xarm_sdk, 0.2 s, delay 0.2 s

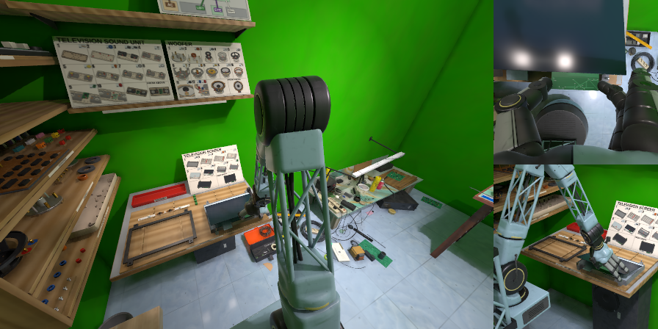R 597 -117 98, 40 -2 -92, -1 -100 1, 83, tips 0 -55 176, 30 105 172, 0 51 178, -30 96 176. Base. Camera 22 167 839, 77 -34 -54, -40 -91 0
arm.set_servo_cartesian([596.6, -116.8, 98.0, 179.1, -23.8, -0.2])
arm.set_gripper_position(463)
arm.move_thumb(0.0, -55.2, 175.6)
arm.move_index(30.3, 105.3, 172.0)
arm.move_middle(0.0, 51.0, 177.8)
arm.move_ring(-30.3, 95.5, 176.3)
base.move(0.0, 0.0, 0.0)

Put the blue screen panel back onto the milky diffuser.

arm.set_servo_cartesian([593.5, -116.2, 88.1, 179.3, -26.2, -0.3])
arm.set_gripper_position(380)
arm.move_thumb(0.0, -25.3, 170.8)
arm.move_index(30.3, 108.7, 169.5)
arm.move_middle(0.0, 6.4, 166.3)
arm.move_ring(-30.3, 96.2, 175.7)
